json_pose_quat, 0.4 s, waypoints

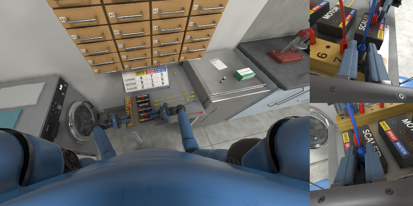R 424 8 53, 0 95 -31, 100 0 0, 17. L 401 181 52, 34 -91 -24, -94 -35 0, 17. Base. Camera 97 -3 794, 50 -2 -86, -4 -100 0
{"right": {"position": [0.424, 0.008, 0.053], "rotation": [0.415, -0.573, -0.573, -0.414], "gripper": 0.017}, "left": {"position": [0.401, 0.181, 0.052], "rotation": [0.353, 0.648, -0.449, 0.505], "gripper": 0.017}, "base": [0.000, 0.000, 0.000]}

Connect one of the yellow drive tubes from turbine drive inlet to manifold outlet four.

{"right": {"position": [0.430, -0.027, 0.062], "rotation": [0.391, -0.596, -0.572, -0.406]}, "left": {"position": [0.389, 0.204, 0.061], "rotation": [0.344, 0.656, -0.464, 0.485]}}
